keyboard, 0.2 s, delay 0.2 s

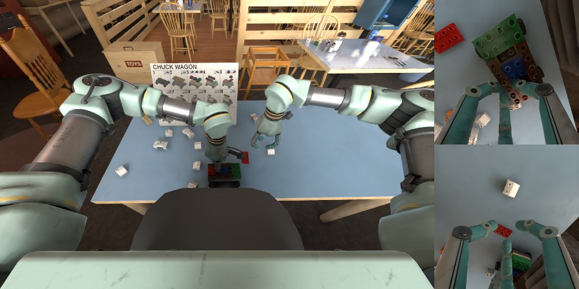R 185 470 376, 0 100 0, -5 0 -100, 37, tips 0 -27 147, 23 13 146, -23 14 146. L 1 507 298, 1 100 -3, 4 -3 -100, 9, tips 0 17 147, 7 -8 144, -6 -8 144. Base. Head 0 52. Camera 1285, 0 79 62, 100 0 0

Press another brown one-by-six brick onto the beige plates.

L> a1 f2 w1 x9 index -5 -2 -2 middle 6 -2 -3
